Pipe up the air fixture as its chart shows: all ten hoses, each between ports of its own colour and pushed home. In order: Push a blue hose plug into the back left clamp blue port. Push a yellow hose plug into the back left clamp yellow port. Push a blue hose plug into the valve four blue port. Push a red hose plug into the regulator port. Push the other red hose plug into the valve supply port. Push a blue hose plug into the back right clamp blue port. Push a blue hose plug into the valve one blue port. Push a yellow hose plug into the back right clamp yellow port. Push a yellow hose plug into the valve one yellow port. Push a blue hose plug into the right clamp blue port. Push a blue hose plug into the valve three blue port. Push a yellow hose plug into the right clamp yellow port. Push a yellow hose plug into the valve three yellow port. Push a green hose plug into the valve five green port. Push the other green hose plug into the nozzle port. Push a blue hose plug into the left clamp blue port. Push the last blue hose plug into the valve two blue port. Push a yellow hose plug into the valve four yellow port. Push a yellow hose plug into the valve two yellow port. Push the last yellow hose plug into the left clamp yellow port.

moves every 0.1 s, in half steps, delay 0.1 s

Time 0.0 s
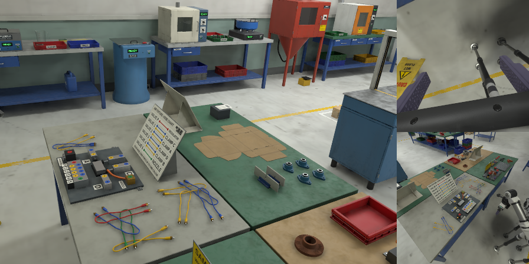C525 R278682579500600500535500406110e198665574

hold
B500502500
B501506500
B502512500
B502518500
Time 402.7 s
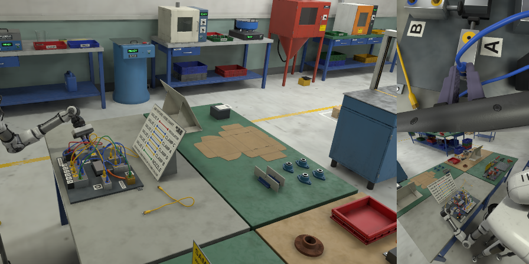C525 R358736681548576457433500425013e255731674

hold
R500514500
R500508500
R500502500
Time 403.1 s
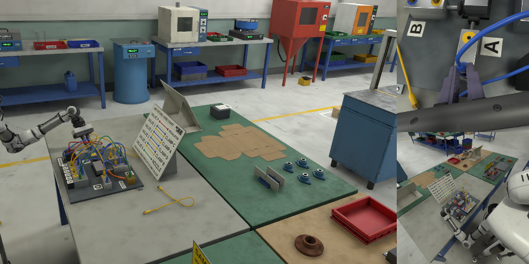C525 R358736681548577457433500425013e255731675

R500500500
R500498500
hold
hold
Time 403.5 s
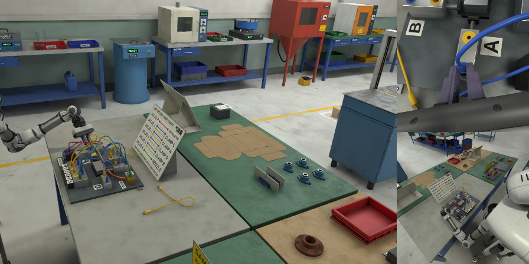C525 R358736681546578458433499425013e255730675

R500500500
R500502500500500500515
R500502500500500500513
hold
hold
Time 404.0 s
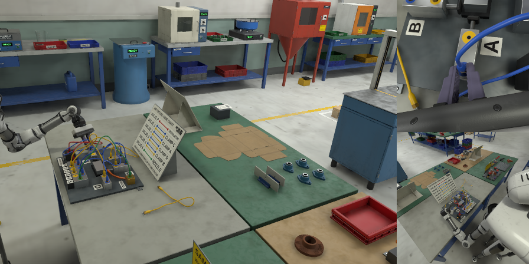C525 R358737681546578458433499426028e255730675

R498498501
R492486506
R485472515
R477456523e488478522
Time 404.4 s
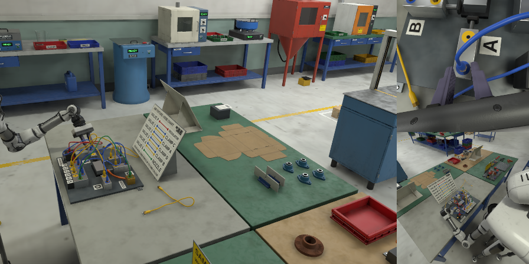C525 R356733683547578458433499425026e254729676

R473442524e486472530
R473432524e489466535
R476426525e483454544
R480426519e479444550
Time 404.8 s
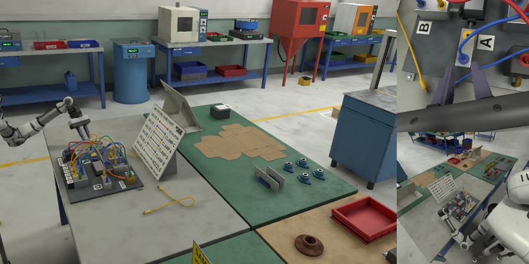C525 R351719688547578458433499425026e252722684

R485430515e483448544
R489444509
R493460505
R496480502
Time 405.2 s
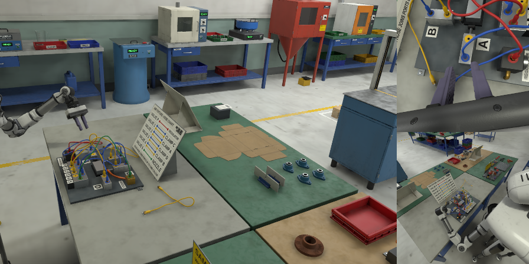C525 R349709690546578458433499425026e250714690

hold
hold
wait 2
R503502503507502495500
R506502504514506492500
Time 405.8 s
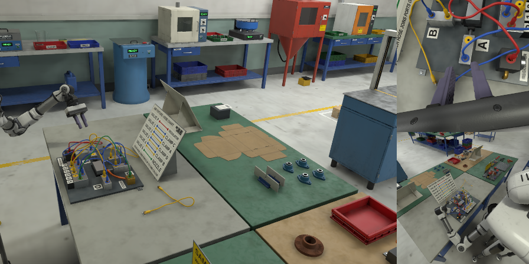C525 R349708690547578458433500426026e250714690

R508502508524510490500
R506504510530512490500
R507504512532514489500
R507504512532514489500
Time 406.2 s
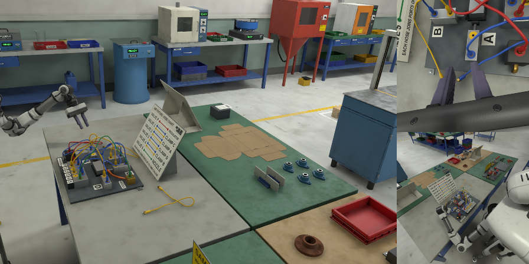C525 R350709691549581468429517432026e249713690

R507506512533514491500
R507506512532514493500e492490506
R507506512533516495500e493486509
R507508512533518497500e493486509
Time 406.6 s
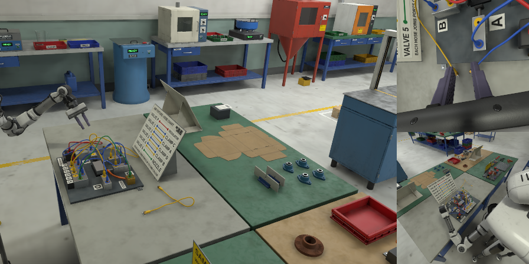C525 R352710694551584482424535446026e248712691

R507508512534518499500
R507508512532518500504
R505508511531518502500
R505508511531518502500
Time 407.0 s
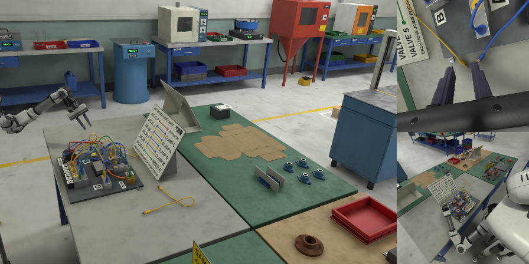C525 R353712696550587496417546468026e247709693

R506510510532518504500
R506514510532520504497
R505516511531520507500
R503518512530520509500
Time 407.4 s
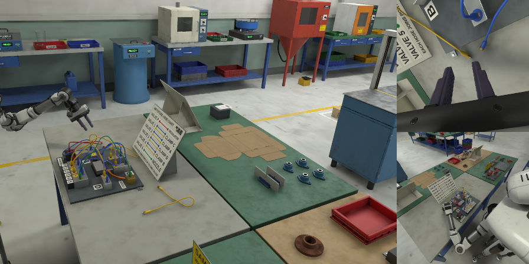C525 R354714698548587508413548488029e247706695

R503520512528520510500
R504524514529520512500
R504528514527520513500
R503532512526522515500
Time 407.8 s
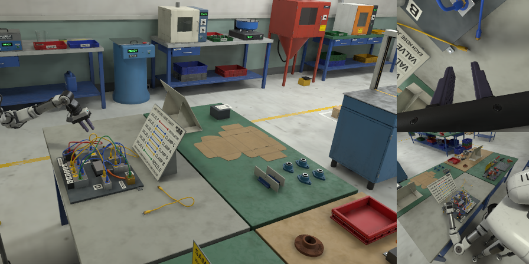C525 R355719701543588519410541509027e247702697

R502542510525522518500
R501554508523520519500
R503572501517514515500
R503586492510510509500
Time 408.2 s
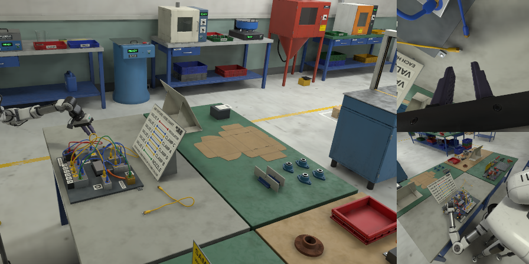C525 R355728703535589528408527529027e248701698

R505576485
R504554483
R502528488
hold
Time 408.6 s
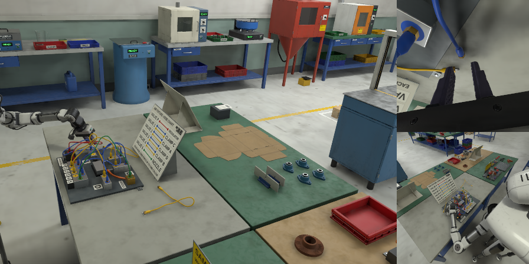C525 R356742700534589530408524532027e248706695

hold
hold
R504504498500500500495
R506512498498500501500
R507522497496500502500
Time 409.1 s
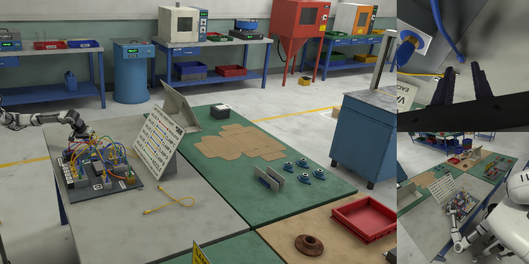C525 R357744700534590529408524532027e248706695

R506526498497500503505
R506522498
R504516498
hold
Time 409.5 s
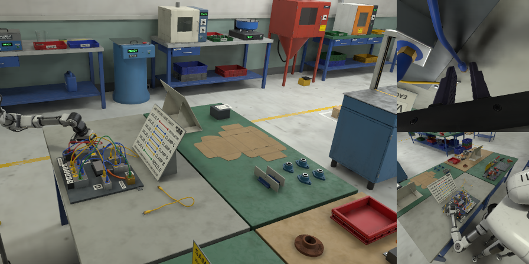C525 R358748699532590528408523532022e249707695

hold
hold
R500500500499500498479
hold
hold
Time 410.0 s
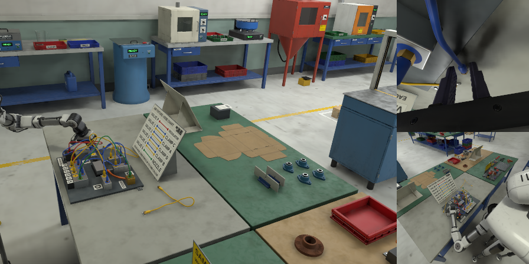C525 R358748699533590528408524532015e249708694

hold
hold
hold
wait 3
R502476504
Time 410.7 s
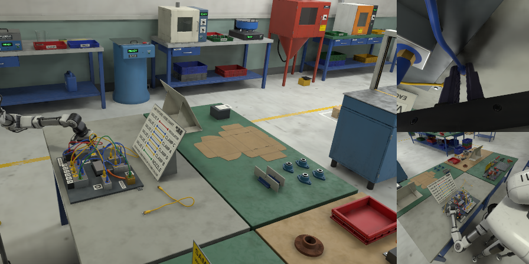C525 R358748699533590528408524532011e249708694

R503450507502498499500
R504420516504498498500
R508406525503496497500
R518396538501492493500
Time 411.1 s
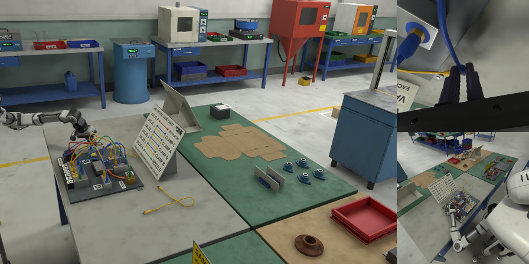C525 R358734702534589530408524531011e251702698

R527400549497484488500
R533406558494476485500
R532414562490470482500e530466516
R530422561488468481500e525470513
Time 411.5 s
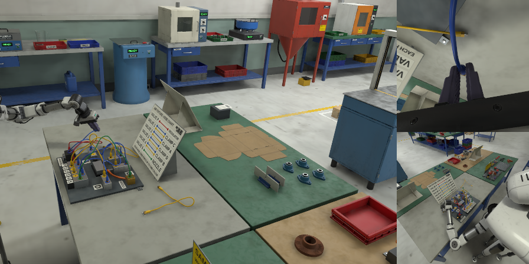C525 R364715713537587532407534515011e257694702

R522428558487468479500
R511434547488468481500
R502438536486468482500
R495440526484468483500
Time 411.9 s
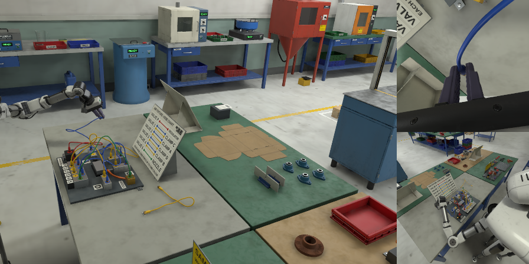C525 R367702723541585533411545494011e261690704

R491444519482470484500
R487448516483470485500
R486454512483468485500
R486456512482468484500
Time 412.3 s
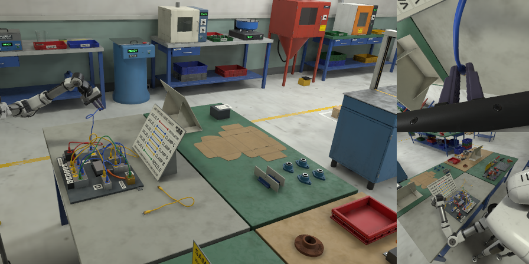C525 R365690727544584532422553467011e262689704

R487460510480468484500
R486464508481470486500
R486468504481470486500e501494502
R486472502481470486500
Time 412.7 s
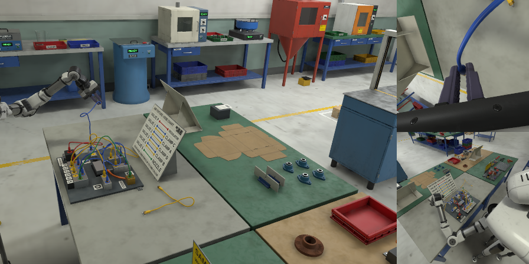C525 R362682728546583531438555444011e263688704

R487476501479468487500
R486482497479468487500e494494500
R487488495479468487500e482486503
R482490494479470487500e480490504
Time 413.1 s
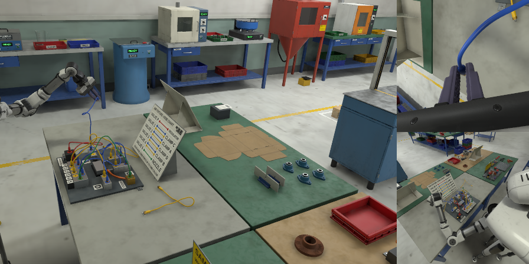C525 R359679728547583530455552427011e261687705

R482492492480470489500e480492504
R479490491478470490500e477488503
R478490490478468490500e478492500
R475492487478468488500e474496500
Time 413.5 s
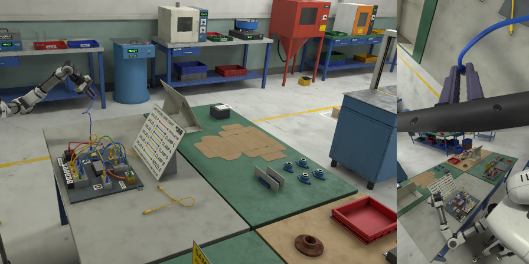C525 R355676726548583528480541411011e257685705

R476496484480468489500e468492502
R476496484480470489500e462484503
R475496482480470489500e463484500
R479496485484476492500e473492498
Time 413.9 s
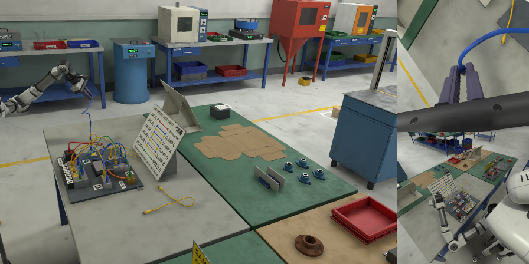C525 R350675723549583527504529404011e250683705

R484500487487484495500
R493502494492492497500
hold
R500500500
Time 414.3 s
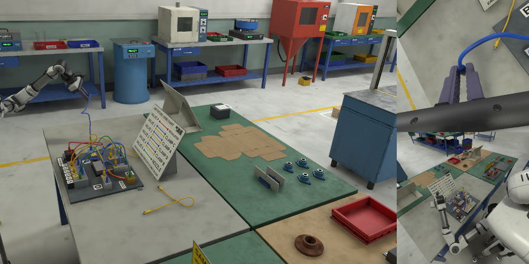C525 R348676721550583526512523403011e248684705

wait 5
B499499500
B497494500
B493488500
B490482500
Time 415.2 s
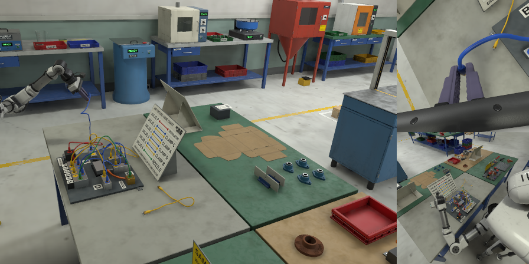C525 R347676718550583526512523403011e248684702

B486476500
B483470500
B480465500
B478462500
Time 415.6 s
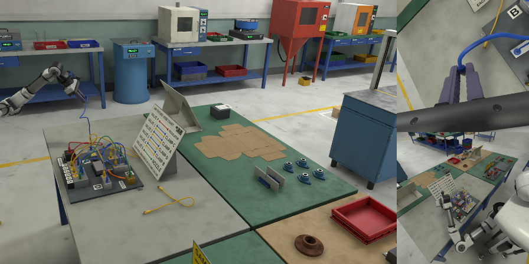C525 R345676704550583526512523403011e246684689

B476459500
B475457500
B474456500
B474456500
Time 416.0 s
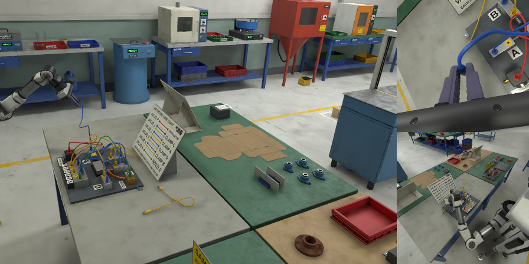C525 R343676686550583526512523403011e243684670

B475456500
B476458500
B477460500
B479464500
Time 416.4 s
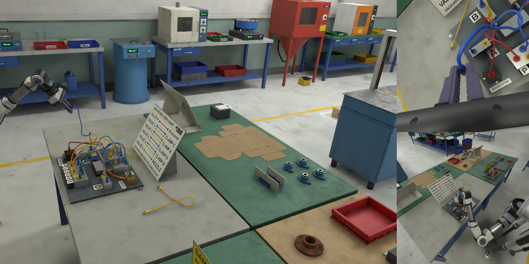C525 R340676667550583526512523403011e240684650

B482469500
B485474500
B488479500
B491485500
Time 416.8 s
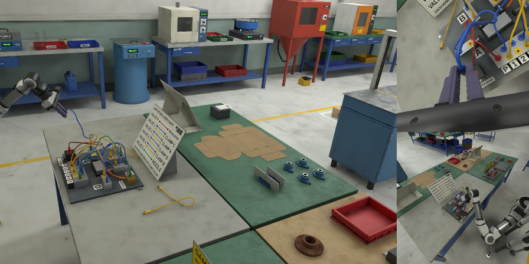C525 R338675653550583526512523403011e238684637

B495492500
hold
hold
hold
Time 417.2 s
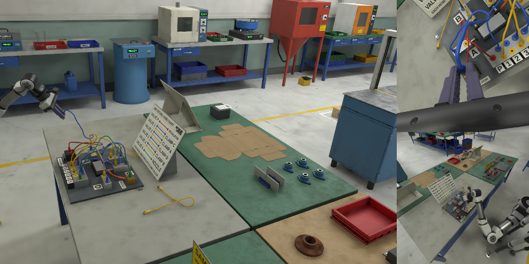C525 R337676652550583526512523403011e238684635

hold
hold
hold
R499510483497494497500
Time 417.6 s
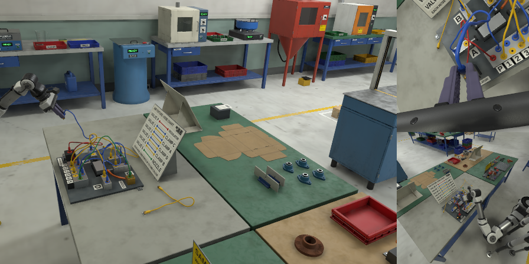C525 R337676652550583526512523403011e238684635

R498522464494486492500
R498540442490478487500
R500554431487474484500
R504566425486474482500
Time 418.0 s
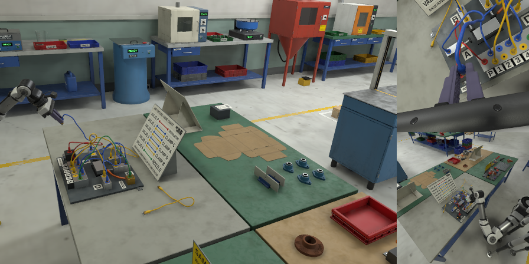C525 R337683642553580528526516405011e237694631

R509572427486474482500e495578463
R512580434489478483500
R513586443492482486500
R518592456493488488500
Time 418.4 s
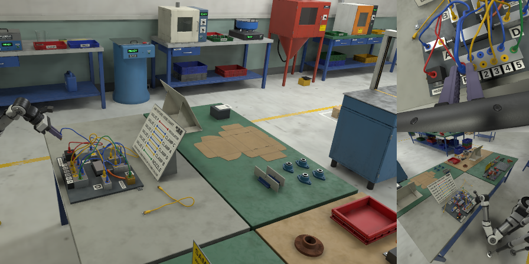C525 R340701627558575531544504410011e236711622

R523596467495490489500e486578434
R532598483499494492500e485564439
R540596497500496494500e494550448
R554584516
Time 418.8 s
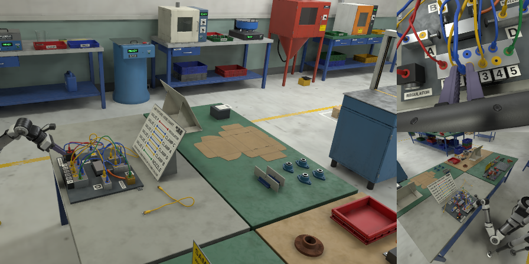C525 R347721624561573532547499412011e234724610

R565566531
R561544531
R547526524
R525510513
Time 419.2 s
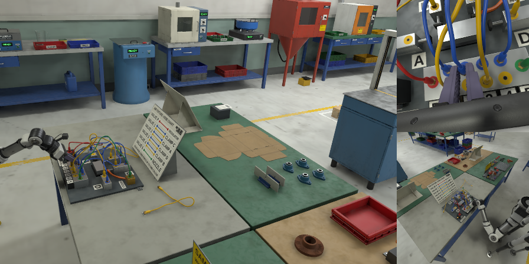C525 R357729630561573532547499412011e241726609

hold
hold
hold
hold
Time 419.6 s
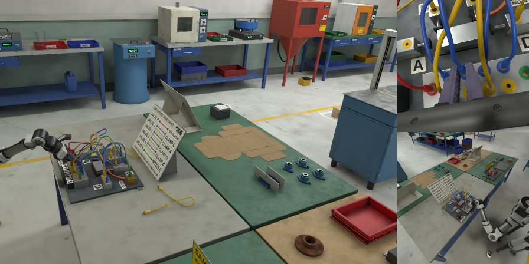C525 R358729630561572532547499412011e241726610

hold
hold
hold
hold
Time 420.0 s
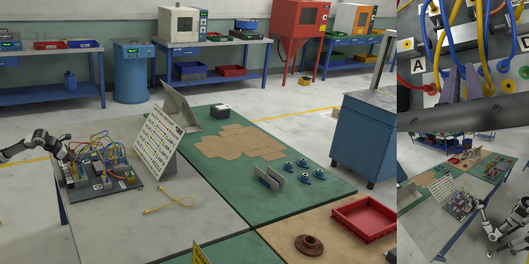C525 R358729630561572532547499412011e241726610

hold
R500506500
R499510498
R499512498
R499510498
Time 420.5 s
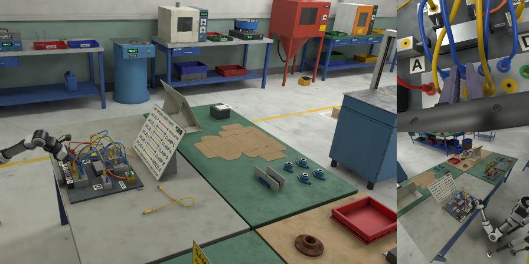C525 R358731630561572532547499412011e241727609

R500508500
R500508500
R500508500
R499508498
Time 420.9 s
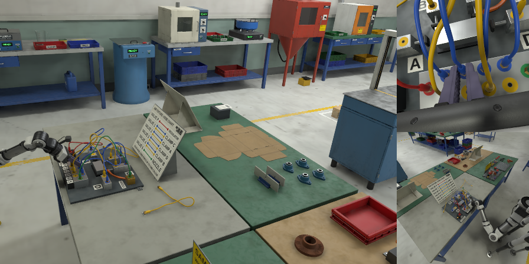C525 R358732630561572532547499412011e240727608

hold
hold
hold
R500508500
R502512499
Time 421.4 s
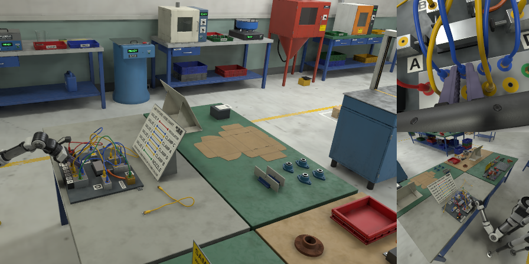C525 R358732630561572533547500412011e240728607

R499516498
R499516498
R499518498e496498500
R499520498
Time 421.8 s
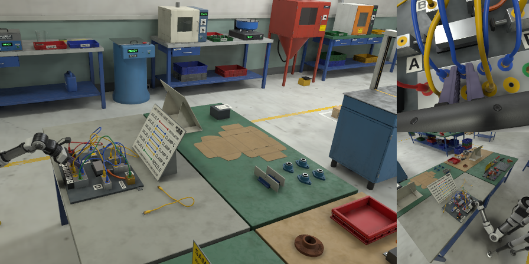C525 R358733630562571533547500412011e239728606

R499520498
R499518498
hold
R501520497
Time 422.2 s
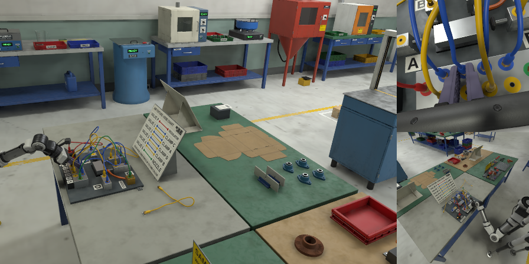C525 R358734630563571533547500412011e239728606

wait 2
R501514497
R501506497
R499502498
R499498498
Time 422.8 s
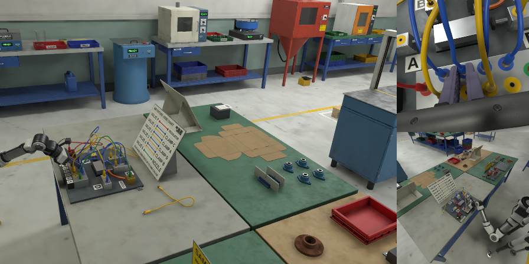C525 R358734630561572533548500412011e240728607

R499496498
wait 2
R498498496
R499500498500500500515
R499500498500500500507
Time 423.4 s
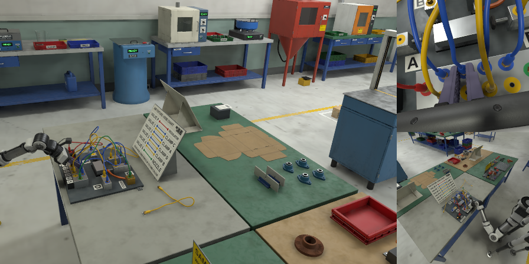C525 R358734630561572533548500412011e240728607

hold
hold
hold
hold
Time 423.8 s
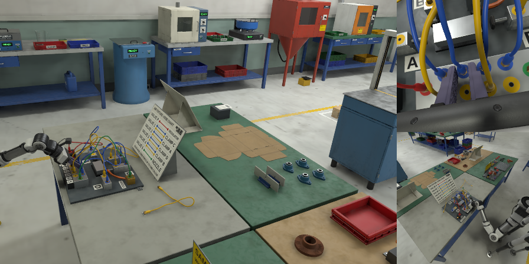C525 R358734630561572533548500412018e240728607

R497498499
R489486494
R478474490
R468456485
R462444481
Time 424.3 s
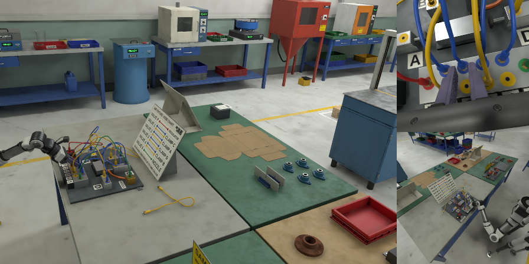C525 R353728627561572533548500412018e238727607

R461438479e485482517
R464440482
R473450487
R482464488
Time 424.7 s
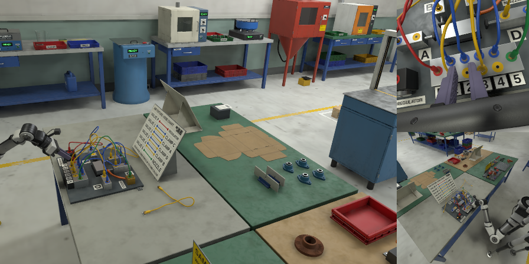C525 R347716624561572533548500412018e236724610

R491480493
hold
hold
hold
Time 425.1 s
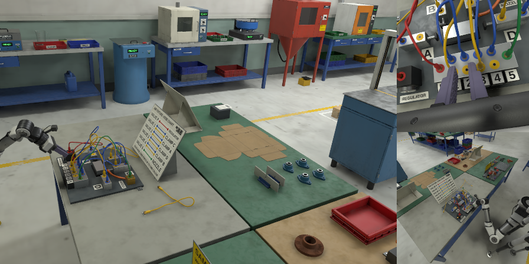C525 R346715623561572533548500412018e236723611

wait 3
R503502501
hold
R500500500
hold
hold
